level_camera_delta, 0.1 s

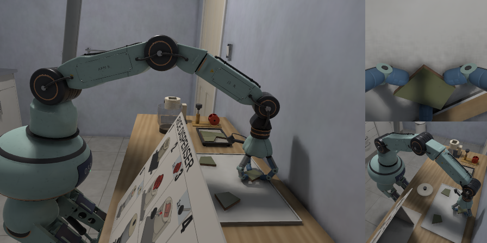R 266 414 696, 1 100 0, 85 0 53, 48, tips 0 -31 133, 28 16 132, -28 15 132. Base. Camera 419, 2 32 95, 100 -7 0

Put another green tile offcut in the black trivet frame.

R500498500500500500484t500499504i494498498m505498498 B500500500
